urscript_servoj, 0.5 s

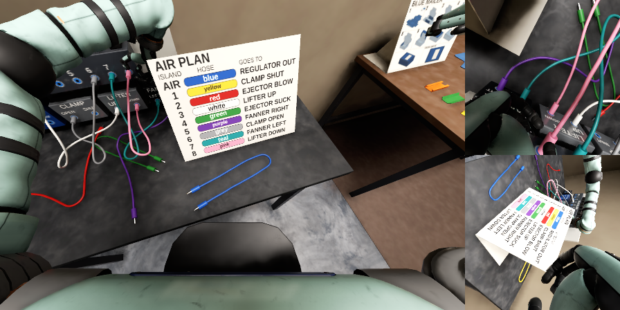R joints 57 107 -26 96 158 -79 -68, 485 -391 338, 64 -6 -77, 0 100 -8, 12, tips 14 22 91, 14 57 91, 5 37 62. L joints 99 45 -82 62 126 -140 3, 591 311 190, -6 95 -30, -6 30 95, 12, tips 14 -22 90, 14 -57 91, 6 -36 62. Torso joints 224. Base. Head 0 52. Camera 144 -2 480, 49 0 -87, 0 -100 0
servoj([0.9948, 1.8677, -0.4590, 1.6830, 2.7495, -1.3750, -1.1932]) # right
rq_move(216) # right
set_thumb([0.014, 0.022, 0.091]) # right
set_index([0.014, 0.057, 0.091]) # right
set_middle([0.005, 0.037, 0.062]) # right
servoj([1.7357, 0.7831, -1.4375, 1.0906, 2.2062, -2.4477, 0.0492]) # left
rq_move(217) # left
set_thumb([0.014, -0.022, 0.090]) # left
set_index([0.014, -0.057, 0.091]) # left
set_middle([0.006, -0.036, 0.062]) # left
set_torso([0.224])
set_base([0.000, 0.000, 0.0000])
set_head([0.0010, 0.9078])

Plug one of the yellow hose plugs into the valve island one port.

servoj([0.9957, 1.8656, -0.4590, 1.6823, 2.7477, -1.3761, -1.1917]) # right
rq_move(215) # right
set_thumb([0.015, 0.021, 0.090]) # right
set_index([0.015, 0.057, 0.091]) # right
servoj([1.8469, 0.9826, -1.3494, 1.2846, 2.3780, -2.4223, 0.0366]) # left
rq_move(216) # left
set_middle([0.006, -0.037, 0.062]) # left
